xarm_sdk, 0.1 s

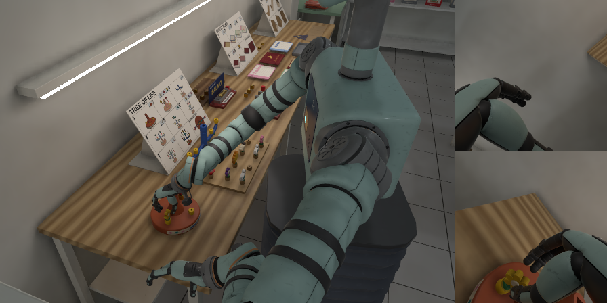R 460 -70 92, 3 -1 -100, 99 -11 3, 30, tips 12 18 105, 18 61 106, 3 61 106. L 348 263 206, 42 0 -91, -91 0 -42, 81, tips 13 10 103, 18 -89 104, 3 -90 105. Base. Camera 178 705 925, 9 -80 -60, -99 -11 0
right.set_servo_cartesian([460.5, -70.5, 91.6, 178.5, 0.4, 83.7])
right.set_gripper_position(320)
right.move_thumb(12.4, 17.9, 104.6)
right.move_index(17.6, 61.0, 105.6)
right.move_middle(3.0, 60.7, 105.9)
left.set_servo_cartesian([348.3, 262.9, 205.7, -155.2, 0.1, -90.1])
left.set_gripper_position(850)
left.move_thumb(12.7, 10.4, 103.3)
left.move_index(17.8, -89.1, 104.2)
left.move_middle(3.4, -89.6, 105.2)
base.move(0.0, 0.0, 0.0)

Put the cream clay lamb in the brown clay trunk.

right.set_servo_cartesian([457.5, -73.0, 119.6, 178.4, 0.9, 87.4])
right.set_gripper_position(322)
right.move_thumb(12.6, 17.3, 104.5)
right.move_index(17.5, 61.0, 105.6)
right.move_middle(3.0, 60.8, 105.9)
left.set_servo_cartesian([348.4, 262.8, 205.8, -155.1, 0.2, -90.1])
base.move(0.1, -0.1, 0.0)
